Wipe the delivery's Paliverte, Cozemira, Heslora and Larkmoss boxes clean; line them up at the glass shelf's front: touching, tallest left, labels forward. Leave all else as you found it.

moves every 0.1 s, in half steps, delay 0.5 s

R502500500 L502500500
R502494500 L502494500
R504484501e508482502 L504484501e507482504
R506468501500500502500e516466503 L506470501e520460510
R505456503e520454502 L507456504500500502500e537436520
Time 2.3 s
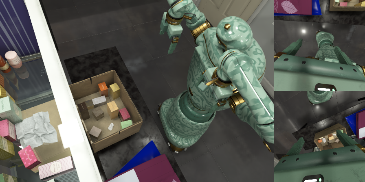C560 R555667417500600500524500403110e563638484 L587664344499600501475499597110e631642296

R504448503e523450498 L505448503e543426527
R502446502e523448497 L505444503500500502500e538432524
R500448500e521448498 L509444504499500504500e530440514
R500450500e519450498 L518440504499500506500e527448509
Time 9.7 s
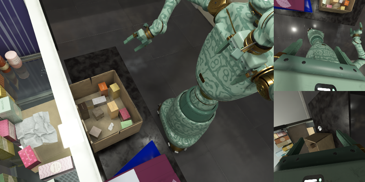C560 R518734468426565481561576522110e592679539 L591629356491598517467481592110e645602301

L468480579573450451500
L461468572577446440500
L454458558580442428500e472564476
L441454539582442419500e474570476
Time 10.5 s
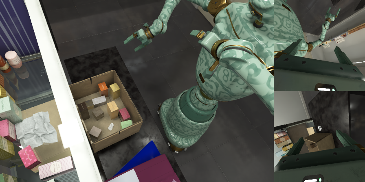C560 R518734468426565481561576522110e592679539 L578630386497556583413457526110e631618293

L391524433588448387500e499572485
L396554420586450387500e503570486
L406582412586452389500e507570487
L421606407583452392500
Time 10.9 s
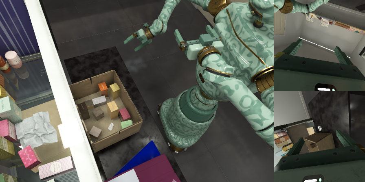C560 R518734468426565481561576522110e592679539 L563621391480509598405521478110e626632289

L437628408580450398500
L459642412575450403500
L481652421567450409500
L501652427560450416500
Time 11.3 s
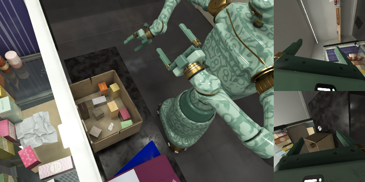C560 R518734468426565481561576522110e592679539 L541625379442485580463592490110e625645286

L519646436552452423500e519538498
L531638445547454430500e519534498
L542624455539456438500e516532499
L548610465531460445500e515528499
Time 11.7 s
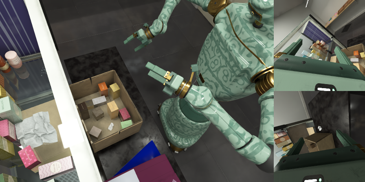C560 R518734468426565481561576522110e592679539 L527650360414503551529585543110e628658284

L549592471524466454500e512522500
L546576477518472461500e510516500
L538558481514476470500e510514500
L531542488509482477500
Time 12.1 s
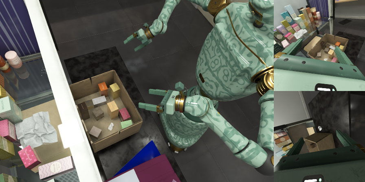C560 R518733468426564481561576522110e592679539 L529681347412538529543538582110e632666283

L522528492505488485500
L511514496502494490500
L504504499501498496500
hold
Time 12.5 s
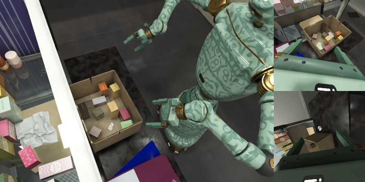C560 R518734468426565481561576522110e592679539 L539701340424562517528508596110e635671283

hold
hold
B501500500
B504501500
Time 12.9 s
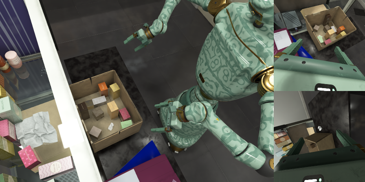C560 R518734468426564481561576522110e592679539 L543708338430571513519500598110e636672283

L500500500 B507502499
B510502499
B513502499
B516503499
B519504498
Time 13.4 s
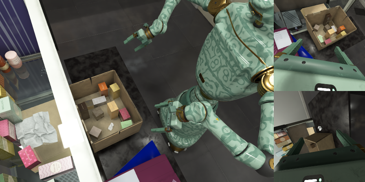C560 R517734468426564481561576522110e592679539 L543708338431571513519500598110e636672283

B521504498
B523505498
B526505498
B528506497
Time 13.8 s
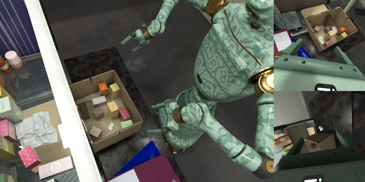C560 R513734467426564482561576522110e589679537 L539708336431571514519500598110e632672281

B529506497
B530506497
B532506497
R500500500 B532507497
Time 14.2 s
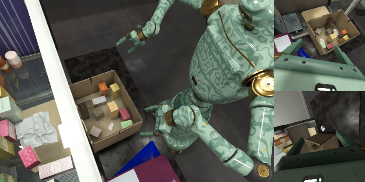C560 R505734464426564482561576521110e582679534 L530708333431571514520500598110e624672278

B532507497
B532506497
B532506497
B532506497
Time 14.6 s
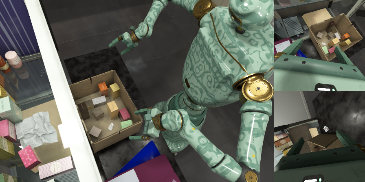C560 R494734459426564483561576521110e572679529 L518708329431571515521500598110e611672273

B531506498
B529506498
B527506498
B525505497
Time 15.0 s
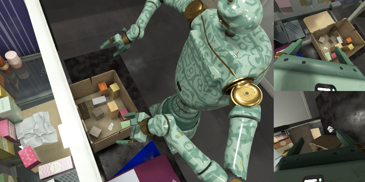C560 R482734455425564483561576520110e560679524 L505708324431571515522500598110e598672267

B523504498
B520504498
B518504498
B515503499
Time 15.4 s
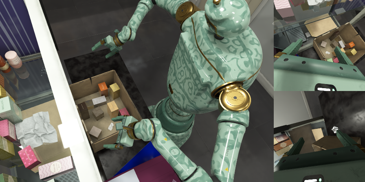C560 R471734451425565484562576520110e549679519 L492708319431571516522500598110e585672262

B512502499
B509502499
B506501499
hold
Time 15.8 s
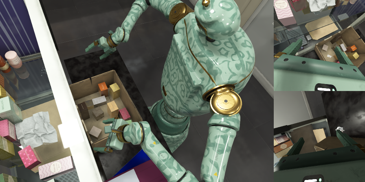C560 R462734448425565484562576520110e541679516 L483708317431571516523500597110e575672258

hold
hold
L483498505500498500460
L459496510500496500500
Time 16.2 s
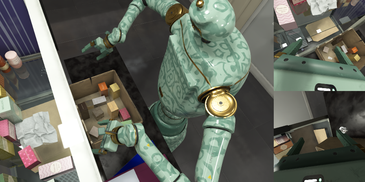C560 R458734446425565484562576519110e536679514 L479708315431571516523500597110e569672256

L425494518500494500500
L400492523500492500500
L382490527500490500500
L378490528500490502500
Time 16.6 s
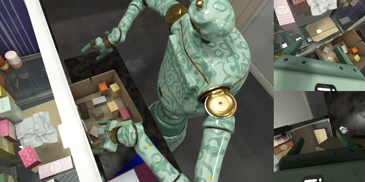C560 R458734446425564484562576519110e536679513 L478708315431571516523500597110e569672256

L378490528500490502500
L380490529500490502500
L387498524
L398504518500496502500
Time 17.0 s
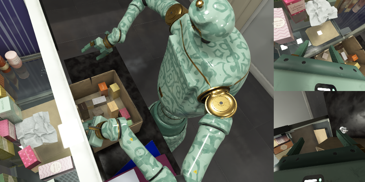C560 R458734446425565485562576519110e536679513 L461707319431571513518500598070e556674263

L427508510
L454506505499498504500
L480504500
hold
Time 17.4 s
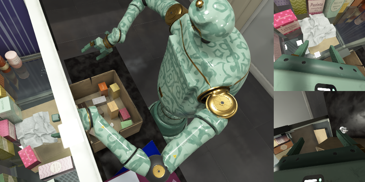C560 R458734446425565485562576519110e536679513 L436706325430571509512499599070e537675279

hold
hold
L500502500
L500506500e496496501
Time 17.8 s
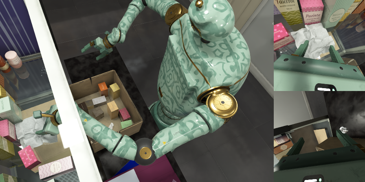C560 R458734446425565485562576519110e536679513 L422708328430571508511500599070e527674293

L498508500
L498508500
L498510502
L498512500
L498512500
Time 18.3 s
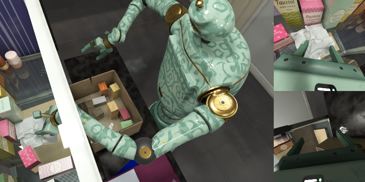C560 R458734446425565485562576519110e536679513 L422708327429570507510500599070e527674294

L500510500
L500510502
L498510500
L498510500
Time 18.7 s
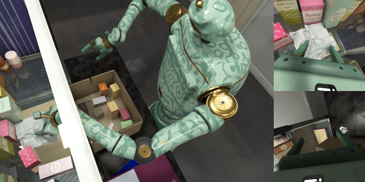C560 R458734446425565485562576519110e536679513 L421710328429570507510500599070e526674294

L498510500
L498510500
L502498500
hold
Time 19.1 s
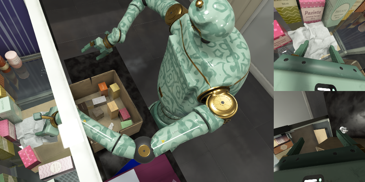C560 R458734446425565485562576519110e536679513 L421712328429570507510500599070e526675295

hold
hold
hold
L500500500
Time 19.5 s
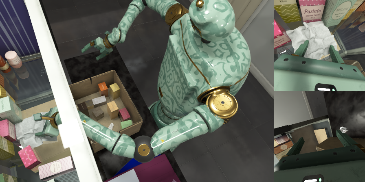C560 R458734446425564484562576519110e536679513 L420714328429570508510500599070e526676296

hold
L500500498
L500500498500500500490
L500500500500500500490
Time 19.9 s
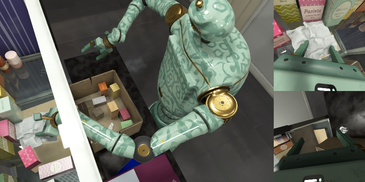C560 R458734446425565484562576519110e536679513 L420714328429570507510500599070e526676296

L500500500500500500490
L500500500500500500490
L500500500500500500490
L502500500498500500490
L502500500498500500490
L500500500500500500490
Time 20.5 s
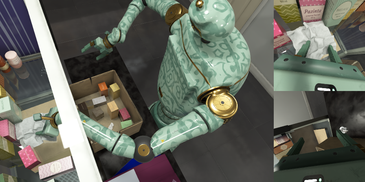C560 R458734446425564485562576519110e536679513 L420714328429570508510500599060e526676296

L500500498500500500490
L500500500500500500490
L500500500500500500490
L500500500500500500490
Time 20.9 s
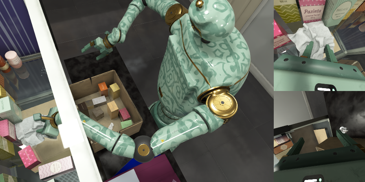C560 R458734446425565485562576519110e536679513 L420714328429570507510500599040e526676296

L502500500500500500491
L502500500500500500495
hold
hold
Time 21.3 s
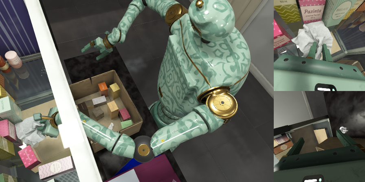C560 R458734446425565485562576519110e536679513 L420714328429570507510500599020e526676296

hold
hold
hold
hold
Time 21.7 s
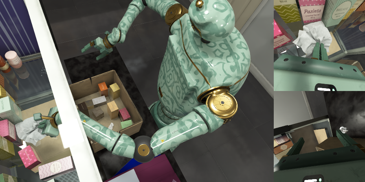C560 R458734446425565484562576519110e536679513 L420714328429570507510500599003e526676296

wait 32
L500494498
L500484498
L504464499
L510446500
L519428498
L529418498
L550424496
L573440494
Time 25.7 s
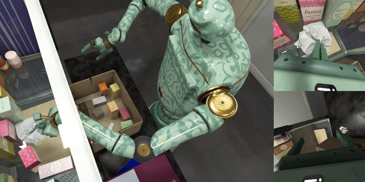C560 R458734446425565485562576519110e536679513 L420713327429570507510500599003e526675295

L598462491e549484428
L618480489500500498500
L631492488
L631494486503500496500
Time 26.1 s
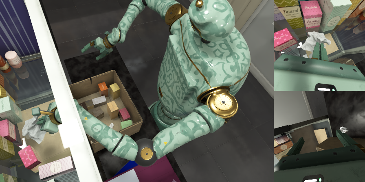C560 R458734446425564484562576519110e536679513 L424699327429570507510500599003e527670291

L629498479507504493500
L623504468513510488500
L615508454522514484500
L607512444529518479500
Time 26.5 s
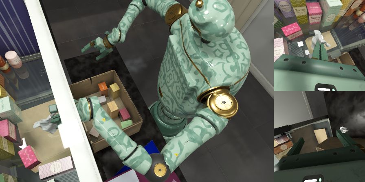C560 R458734446425564484562576519110e536679514 L443690325429570507510500599003e537667277

L604512439531522476500
L604510437531524476500
L605508435533522476500
L605508435532522474500
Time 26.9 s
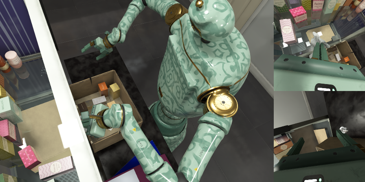C560 R458734446425564484562576519110e536679514 L469689320431572512513496599003e555666262

L603506435532522474500
L596506440529520477500
L575502454524516482500
L549500469515512487500
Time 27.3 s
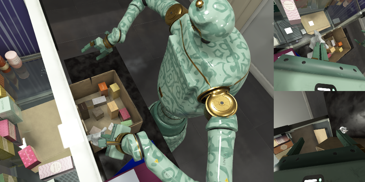C560 R458734446425564484562576519110e536679514 L491691308446576536525473593003e582662251

L524500484
L509502494503502496500
hold
hold
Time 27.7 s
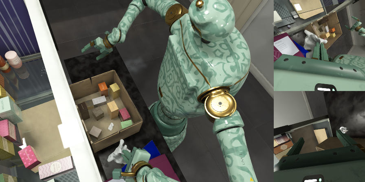C560 R458734446425564484562576519110e536679514 L512693294466574559531450581003e602656251

hold
hold
hold
R511500484501500496471
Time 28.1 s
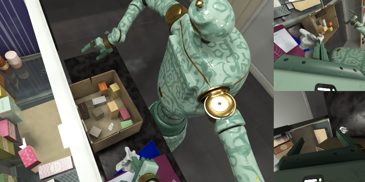C560 R458734446425565484562576519110e536679514 L518693290473571565532443576003e605654251

R524500464500498490500
R539500437499498484500
R554500413500498478500
R566502397501498474500
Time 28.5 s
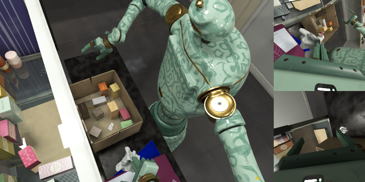C560 R458734446425565485562576519110e536679513 L518693290474571565532443575003e605654251

R569502391502496472500
R569502391502496472500
R569500391502496472500e439542406
R569500389502496470500
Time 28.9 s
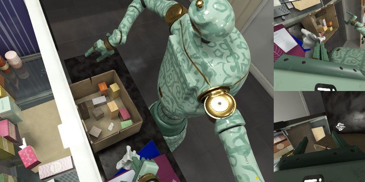C560 R462734439430569484566572520081e533682511 L518693290474571565532443575003e605654251

R569500391502498470500 L500498500
R571500392502498472500
R570498394502496472500
R570498394502496472500
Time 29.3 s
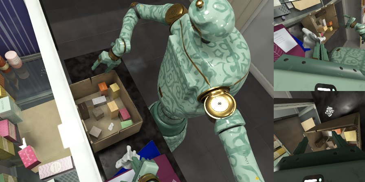C560 R476735418445582483579558521081e523693497 L518693290474571565532443575003e605654251

R571500392502498472500
R570502394502498472500
R570506396500498471500
R569516400500498471500e516514401
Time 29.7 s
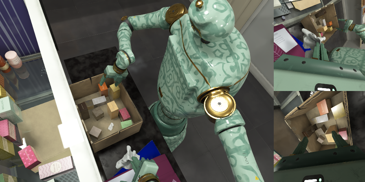C560 R490735394464591483589540523081e511700474 L518693290474571565532443575003e605654251

R565524409499498473500e528522410
R549522430500498480500e528518434
R530516453498498487500
R515508478
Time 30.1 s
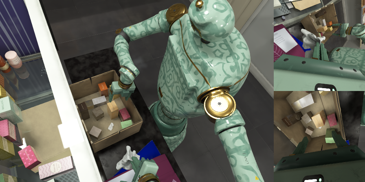C560 R504736372483597483594521526081e505700450 L518693290474571565532443575003e605654251

R505504495498500498500
hold
hold
hold
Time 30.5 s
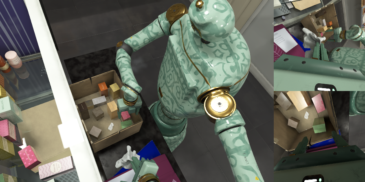C560 R516740353502599484596503527081e509702431 L518693290474571565532443575003e605654251

hold
hold
hold
hold
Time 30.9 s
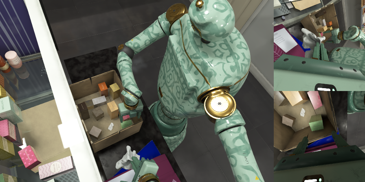C560 R518741350505599484596500527081e510703429 L518693290474571565532443575003e605654251

hold
hold
hold
R500498500
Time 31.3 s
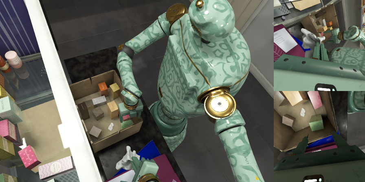C560 R518741350505599483596500527081e510703429 L518693290474571565532442575003e605654251

hold
R498500500
R494506499
R488516498498502500500
R490544498
R492572500500502500500
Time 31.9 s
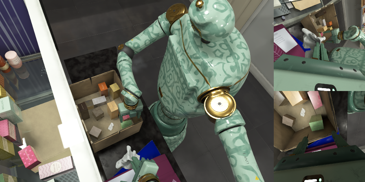C560 R518741350505599483596500527081e510703429 L518693290474571565532442575003e605654251

R498588502
R500588500
R502574500
R502552500
